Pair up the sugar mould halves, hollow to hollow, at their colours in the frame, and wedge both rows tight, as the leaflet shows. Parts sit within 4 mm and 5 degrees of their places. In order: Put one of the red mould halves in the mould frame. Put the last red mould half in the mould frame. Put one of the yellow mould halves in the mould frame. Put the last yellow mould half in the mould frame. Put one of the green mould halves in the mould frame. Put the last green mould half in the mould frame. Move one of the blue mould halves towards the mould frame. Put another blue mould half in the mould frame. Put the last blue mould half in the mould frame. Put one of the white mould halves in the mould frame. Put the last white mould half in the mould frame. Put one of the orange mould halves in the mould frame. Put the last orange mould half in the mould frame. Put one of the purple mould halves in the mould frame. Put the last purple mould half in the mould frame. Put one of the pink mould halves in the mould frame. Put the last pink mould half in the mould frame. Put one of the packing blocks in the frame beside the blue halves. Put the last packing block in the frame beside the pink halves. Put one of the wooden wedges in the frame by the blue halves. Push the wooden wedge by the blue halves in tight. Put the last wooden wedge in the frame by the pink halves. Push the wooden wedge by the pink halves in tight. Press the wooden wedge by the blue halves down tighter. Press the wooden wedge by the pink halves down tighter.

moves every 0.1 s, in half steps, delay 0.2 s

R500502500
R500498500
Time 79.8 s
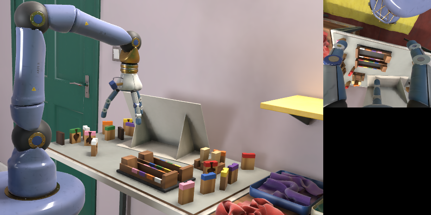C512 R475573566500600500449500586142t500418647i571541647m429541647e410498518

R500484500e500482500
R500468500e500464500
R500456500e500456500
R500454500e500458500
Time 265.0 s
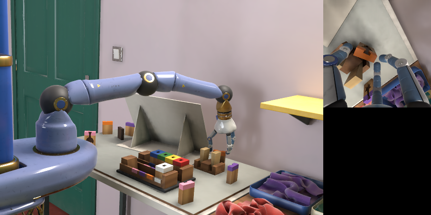C512 R577622632516598514592490463049t500430647i511507647m489507646e488551603

R498510500
hold
hold
hold
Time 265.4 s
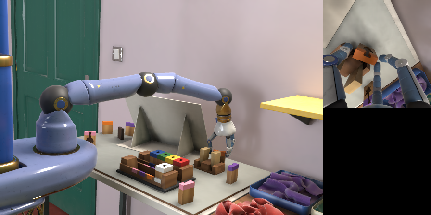C512 R577624632516598514592490463049t500430647i511507647m489507646e488551603

Rt500513502i497498500m503498500
hold
Rt500514501i497497500m503498500
Rt500514501i497498500m503498500
Rt500514500i496496499
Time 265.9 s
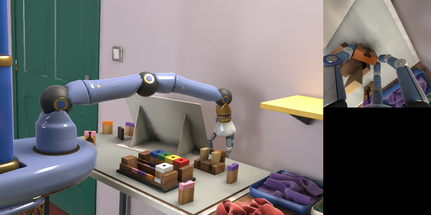C512 R577624632516598514592490463039t500440648i509506647m491506647e488551603

Rt500514500i496494498m502496500
Rt500514500i496491497m502493499
Rt500515499i496490496m503491497
Rm504490496
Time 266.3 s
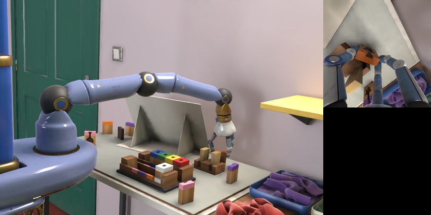C512 R577624632516598514592490463037t500444649i508508648m491507649e488551603

hold
hold
R500490500
R500476500500500498500
R500462498
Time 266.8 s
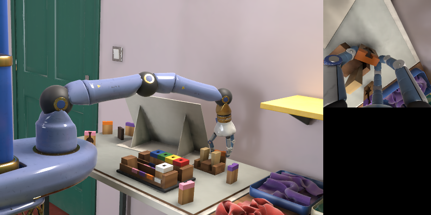C512 R577623632516598514592490463036t500444648i508507648m492507648e488551603

R498454496502500498500
R500438494502500496500
R498426492502500496500
R489424477500496498500e478442503
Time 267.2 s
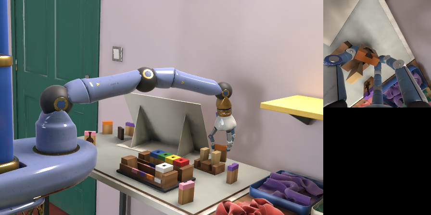C512 R577614631518597515592489463036t500444648i508507648m492507648e486543604

R478430459498490498500
R461452438496482500500
R448478421496476502500
R438498418494472504500
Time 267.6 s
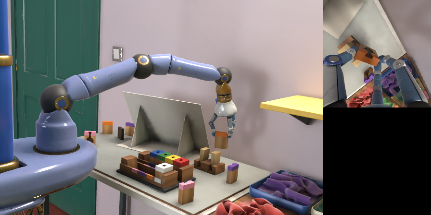C512 R574598625520597516594486468036t500444648i508507648m492507648e480528603

R434506424492468506500
R431508440494466506500
R428506454496466504500
R428504462496464504500
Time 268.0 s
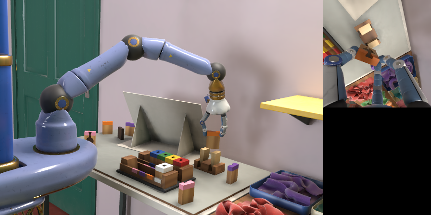C512 R561597608515598516599487489036t500444648i508507648m492507648e472513599

R430504468496464504500
R432504470496466504500e467466484
R429504472498466504500
R427504472498464504500
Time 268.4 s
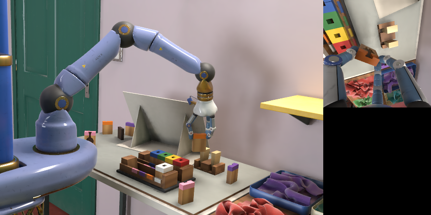C512 R544597600509598517598488518036t500444648i508507648m492507648e464503595

R428504470498464504500
R429506472500464504500
R429506476500464504500
R427506474500466502500
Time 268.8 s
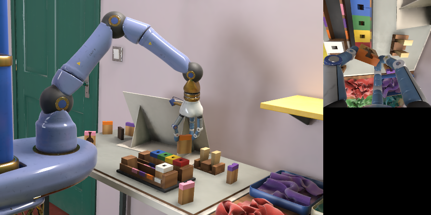C512 R530597595504598518591489540036t500444648i508507648m492507648e456495589

R427508472502466502500
R430518470502466502500
R435530472502468504500
R453544479502476504500
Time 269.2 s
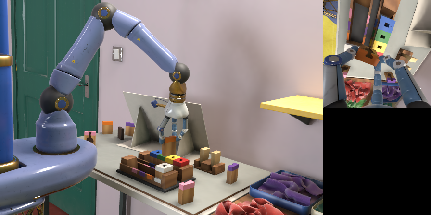C512 R515598589499598520578489562036t500444648i508507648m492507648e449490582

R471554488500486502500
R486550495
R496538500500498500500
R498522500
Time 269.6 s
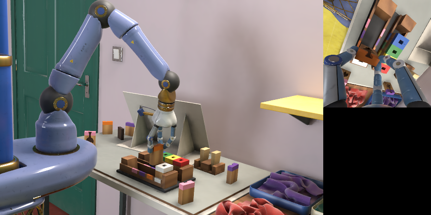C512 R506607585494598520568489573036t500444648i508507648m492507648e451490581

R500510500
hold
hold
R506504498e505506510
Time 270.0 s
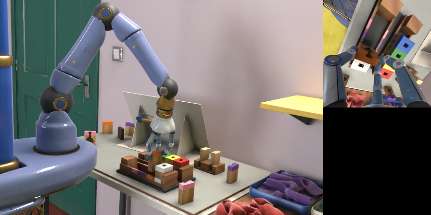C512 R505611585494598520567489573036t500444648i508507648m492507648e453491581

R512506495500500502500
R514508495
R512508495
R508510498
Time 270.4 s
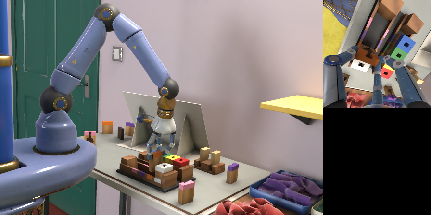C512 R507611585493598520567490573036t500444648i508507648m492507648e455493583

R504512500
hold
R500506500
hold
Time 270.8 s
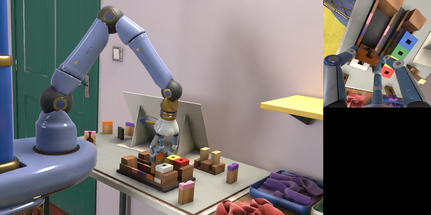C512 R508613584493598520568490573036t500444648i508507648m492507648e456494583

hold
R498506498498498502500
R496510498
R496512500
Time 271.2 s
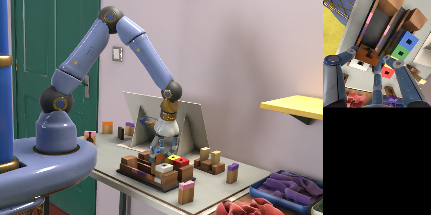C512 R508613584493598519567490573036t500444648i508507648m492507648e457494584

R498510500
R500510500
R500512500
hold
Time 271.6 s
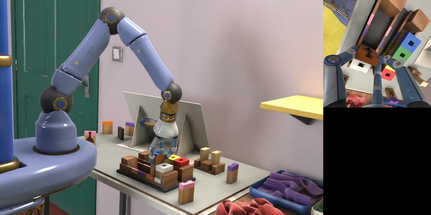C512 R508615584492598519567491574036t500444648i508507648m492507648e458495584

hold
hold
R502510498
R502518496500502500500
R502522498
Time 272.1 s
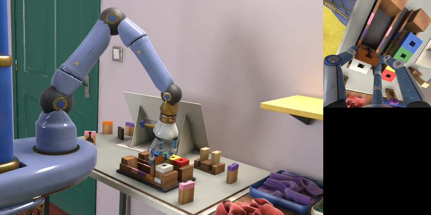C512 R508616584492598519567491574036t500444648i508507648m492507648e458495584

R500520500
R502518500
R504516496
R504512496
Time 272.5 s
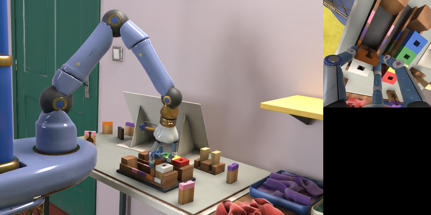C512 R508620584492598519567491573036t500444648i508507648m492507648e461497584

R504508496
R502506498
hold
R500504500
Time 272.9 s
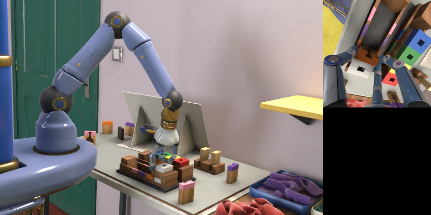C512 R509621583492598519568491573036t500444648i508507648m492507648e462498584

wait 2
Rt500489498i503502500m495499500
Rm494497500
Rt500489498m494497500
R500504500t500492499m494498500
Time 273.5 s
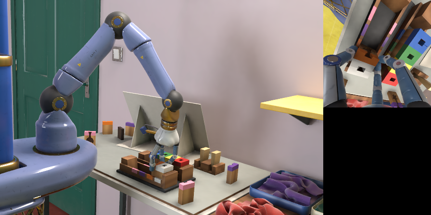C512 R509621583493598519568491573043t500437647i509508647m489506648e462498584

Rt500497500i499500500m495500500
Rt500499501m497502500
Rt500499501i499499500m500504499
Rt500498500m504504498
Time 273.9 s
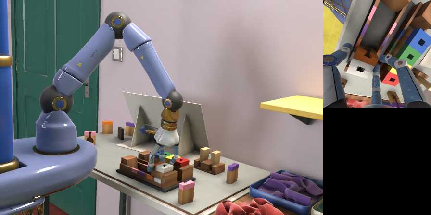C512 R509621583493598519568491573051t500430647i510509648m483506648e462498584

Rt500496500m505500499
R500504500t500499500i501499500
Rt500501500i502499499
hold
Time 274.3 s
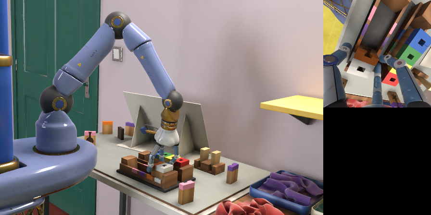C512 R509621583493598519568491573050t500428647i510507647m488508647e463498584

Rt500502500m500499500
R502498502
R504490504
R504480502
R502474500
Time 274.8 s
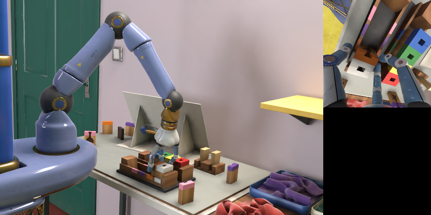C512 R509620584492598519567491573049t500430647i511507647m488507647e462498584

R498466502
R496458508500498500500
R483460525500488498500
R468470542502478496500
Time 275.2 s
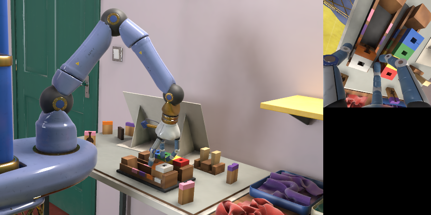C512 R509613584493598519567491573049t500430647i511507647m488507647e456494583

R453484557502470494500
R444496565500466494500
R440502569500466494500
R440502567500466494500
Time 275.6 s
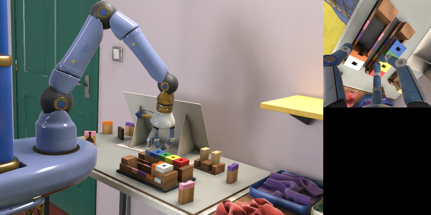C512 R501607594493598519553488584049t500430647i511507647m488507647e446489583

R440502565500464494500
R442504567502464494500
R442506569502464494500
R442504569500466494500
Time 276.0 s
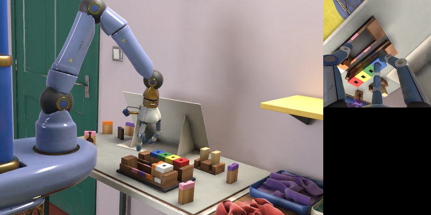C512 R488607608494598517529486595049t500430647i511507647m488507647e438486583

R442500569500466494500
R440500567502464494500
R442500567502464494500
R442500569500464496500
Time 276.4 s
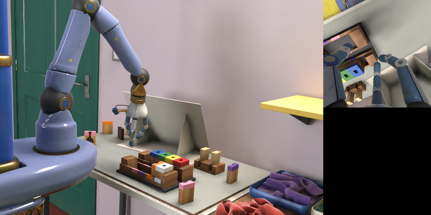C512 R475607623494599515503485599049t500430647i511507647m488507647e432484585

R442500567500466496500
R442500565502466494500
R442500565502464494500
R442502565500464496500
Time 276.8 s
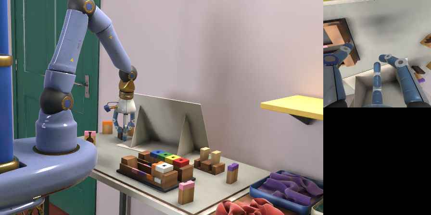C512 R463606637495599514476485596049t500430647i511507647m488507647e428485588

R444502567500464496500
R444504567502466494500e482508533
R442504569502466494500
R438504571500464496500
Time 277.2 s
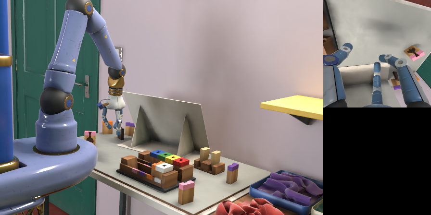C512 R450606651495599513451487586049t500430647i511507647m488507647e425486594

R440504571500464496500
R442504569502464496500
R442504567502464496500
R440504567500464496500
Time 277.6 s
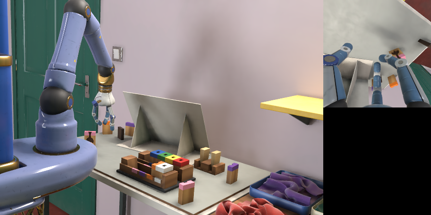C512 R437606666496599511429489570049t500430647i511507647m488507647e422489602

R444502569500466494500
R450500569502466494500
R462500572502464496500
R472504575502464496500
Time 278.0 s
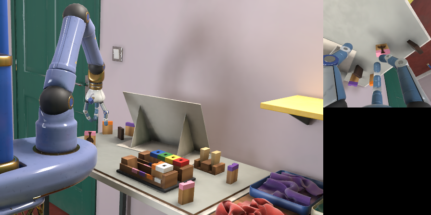C512 R423606683497599510411493546049t500430647i511507647m488507647e419494612

R480506579502464496500
R487504581504466496500
R497506582504466496500
R507508583506464494500
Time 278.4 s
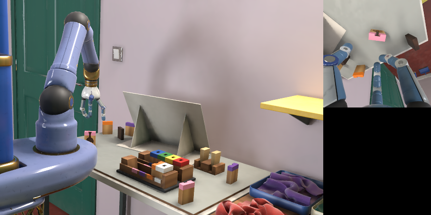C512 R418606697497599510403495524049t500430647i511507647m488507647e420503622

R515512585506464494500
R521512585506466494500e507568552
R525518586506466494500
R525522582504466494500
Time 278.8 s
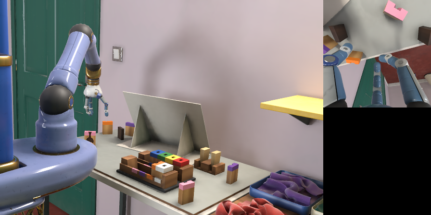C512 R421607717498599512400499494049t500430647i511507647m488507647e422516634

R524528567504472496500
R521534551504478496500
R516534537504484498500
R513530527502488498500
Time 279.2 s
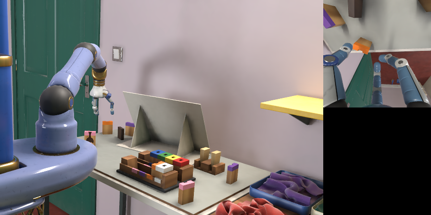C512 R425611731498599513403502474049t500430647i511507647m488507647e423535644

R509518515
hold
R500502500502500500500
hold
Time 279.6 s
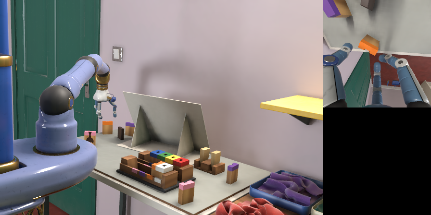C512 R427616735498599514406503467049t500430647i511507647m488507647e424543646

hold
R502516500
R502526498
R502530498
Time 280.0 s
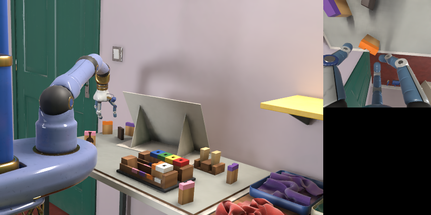C512 R427616736498599514406503467049t500430647i511507647m488507647e424543646

R502528498
R502528500
R502526498
R504520498
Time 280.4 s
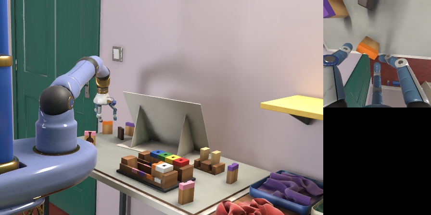C512 R427622735498599514406503467049t500430647i511507647m488507647e424545647

R504514500
R502510500
hold
hold
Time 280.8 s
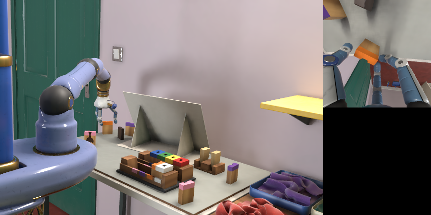C512 R428625735498599514406503467049t500430647i511507647m488507647e425546647

hold
Rt500514502i497498500m503498500
hold
Rt500514501i497498500m503498500
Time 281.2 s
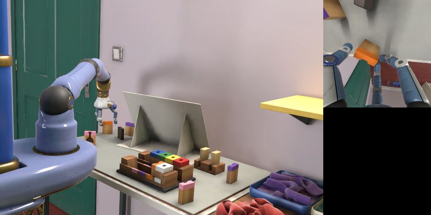C512 R428625735498599514406503467046t500433648i511507647m489507647e425546647

Rt500514500i497498499m504498499
Rt500514500i497496499m504497499
Rt500514499m503495499
Rt500514499i499492499m502493498
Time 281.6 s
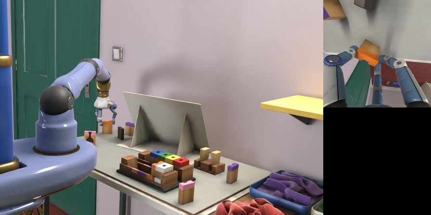C512 R428625735498599514405503467037t500444649i509508648m491508648e425545647

Rt500514499i498492498m503491497
Ri497491497m504490496
Ri496490496
hold
hold
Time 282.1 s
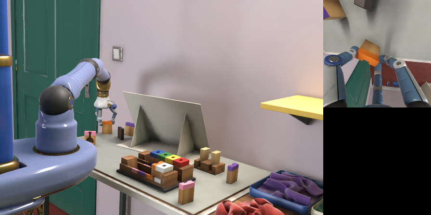C512 R428625735498599514406503467036t500445648i509508648m491507648e425545647

R500492500
R500476498
R500462496
R498454494500502500500
R499438490500504500500
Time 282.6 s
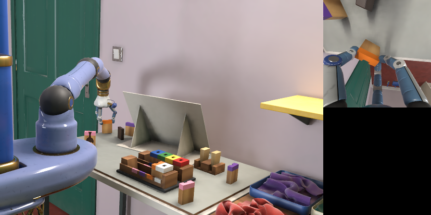C512 R428621735498599514406503467036t500444648i509507648m491507648e425542646

R497428482500508500500
R492430460500516502500
R487446437498526506500
R482470421496532506500
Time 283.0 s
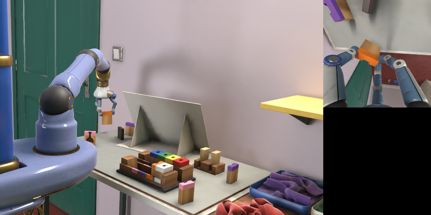C512 R427605730499599515403503474036t500444648i509507648m491507648e425529641

R477490413494534506500
R475500412494536506500
R479502415496536506500
R485502417496536506500
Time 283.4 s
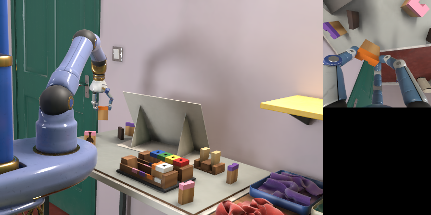C512 R423601715498599513400499495036t500444648i509507648m491507648e423510628

R492500419494536506500
R502500424494536506500
R512502427494536504500e486464457
R522504427494536504500
